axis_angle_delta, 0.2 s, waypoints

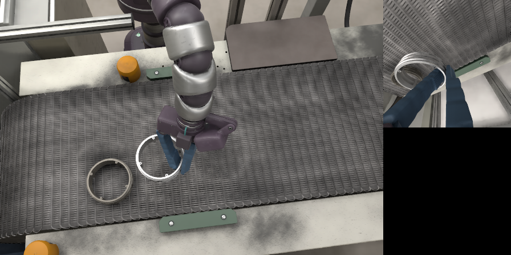R 813 50 103, 34 -16 -93, 44 90 0, 10. Camera 1024 54 983, -34 3 -94, 12 99 -1

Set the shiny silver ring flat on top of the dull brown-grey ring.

position: 0.8 -4.7 0.7; rotation: -0.99 0.11 0.02 0.5; gripper: 0.0
